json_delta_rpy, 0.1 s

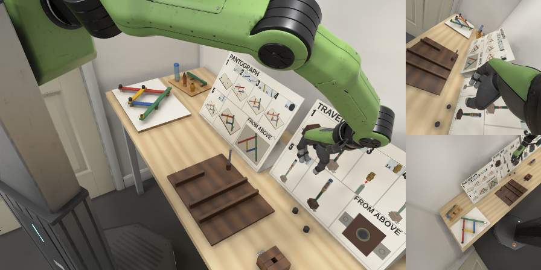R 292 -591 214, 0 -1 -100, 62 79 -1, 32, tips 15 23 124, 24 70 125, 7 70 125, -10 40 66. Base. Camera -313 -624 755, 66 40 -64, 51 -86 0

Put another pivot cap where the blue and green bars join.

{"arm": {"position": {"x": -0.2, "y": 0.1, "z": -10.0}}}
